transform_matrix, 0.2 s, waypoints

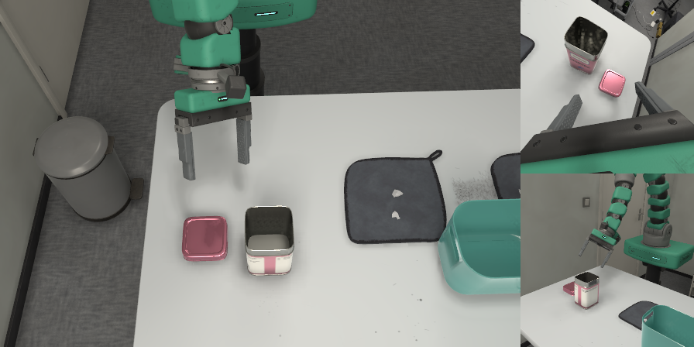R 576 -19 134, 64 0 -77, 50 -76 41, 96. Camera 974 48 777, -51 0 -86, 3 100 -1
matrix: 0.584 0.497 0.642 0.576 0.647 -0.763 0.002 -0.019 0.491 0.414 -0.767 0.134; gripper: 0.096

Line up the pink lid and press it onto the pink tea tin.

matrix: 0.652 0.236 0.721 0.585 0.335 -0.942 0.006 -0.034 0.680 0.238 -0.693 0.110
